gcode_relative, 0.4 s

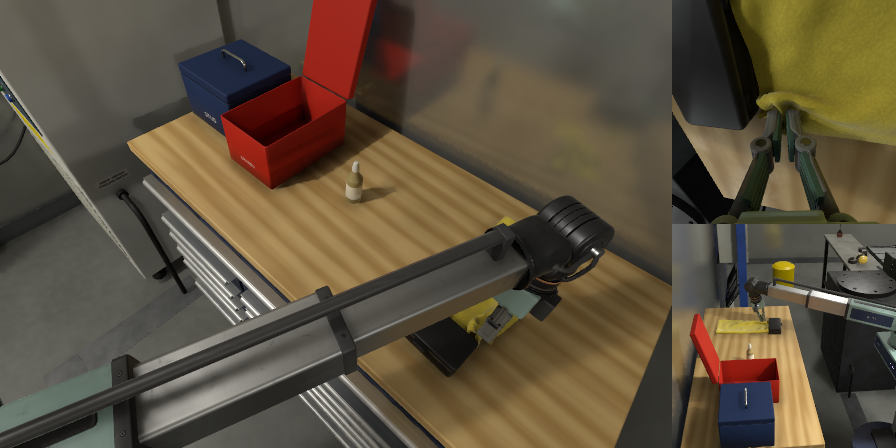R 772 -346 30, -26 0 -97, 96 -10 -25, 5. Base. Camera 393 -322 624, 48 42 -77, 69 -73 3

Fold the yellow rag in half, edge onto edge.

G91 G1 X17.8 Y9.3 Z53.9 A-0.4 B-6.0 C0.0 S4.1
